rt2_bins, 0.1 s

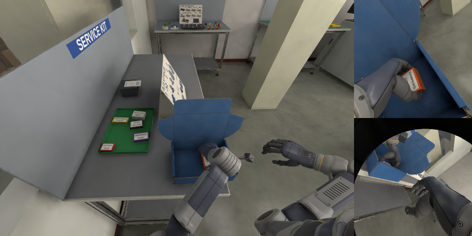R 401 -414 938, 41 27 -87, 57 67 48, 44, tips 15 18 125, 21 76 126, 4 77 126, -13 77 122, -27 79 109. L 430 -175 873, 0 0 -100, -100 -2 0, 65, tips 15 -8 125, 21 -88 126, 3 -88 125, -13 -89 122, -27 -86 109. Base. Camera 114 -6 1475, 71 -3 -71, -5 -100 0

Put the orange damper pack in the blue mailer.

0 128 128 128 128 128 128 139 128 128 128 128 128 128 128 128 128 128 128 128 128 128 128 128 127 127 128 128 128 122 128 128 128 128 128 128 128 128 128 128 128 128 128 128 128 128 128 128
